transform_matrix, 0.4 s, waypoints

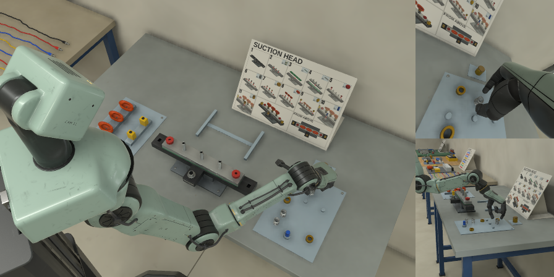R 713 17 50, 0 0 -100, 98 20 0, 18, tips 20 30 149, 20 82 150, 8 53 89, -13 49 79. Base. Camera 104 -464 1326, 24 54 -81, 89 -45 -4
matrix: -0.196 0.981 -0.001 0.713 0.981 0.196 -0.004 0.017 -0.004 -0.002 -1.000 0.050; gripper: 0.018; thumb: 0.020 0.030 0.149; index: 0.020 0.082 0.150; middle: 0.008 0.053 0.089; ring: -0.013 0.049 0.079
base: 0.000 0.000 0.000

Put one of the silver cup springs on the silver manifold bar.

matrix: -0.196 0.981 0.002 0.713 0.981 0.196 -0.004 0.017 -0.004 0.001 -1.000 0.036; gripper: 0.011; thumb: 0.020 0.035 0.149; index: 0.021 0.077 0.150; middle: 0.008 0.053 0.090; ring: -0.013 0.049 0.080
